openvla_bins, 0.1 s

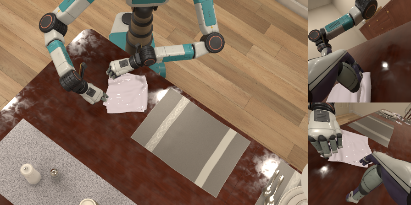R -275 -47 1662, -14 1 99, 85 51 12, 93, tips 15 -10 122, 24 103 119, 6 106 123, -9 31 78, -19 32 71. L -208 -141 1724, -44 44 78, 86 -3 51, 0, tips 21 -45 80, 18 -50 119, 6 -36 87, -9 -32 78, -20 -32 71. Camera 1557, 12 -40 -91

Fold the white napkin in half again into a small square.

128 129 130 128 128 128 254 128 128 128 128 128 128 128 128 128 128 128 128 128 128 128 128 131 131 128 128 128 0 128 128 128 128 128 128 128 128 128 128 128 128 128 128 128
